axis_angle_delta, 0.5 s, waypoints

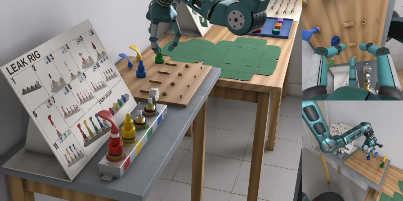R 400 -258 118, 0 1 -100, -62 78 1, 42, tips 0 -29 152, 25 15 152, -25 15 152. Base. Camera 262 1167 605, 11 -90 -43, -99 -12 0

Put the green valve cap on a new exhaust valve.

position: 1.9 -15.6 -2.5; rotation: -0.02 0.00 -1.00 13.8; gripper: 4.2; thumb: 0.0 0.0 0.0; index: 0.0 0.0 0.0; middle: 0.0 0.0 0.0
base: 0.0 0.0 0.0
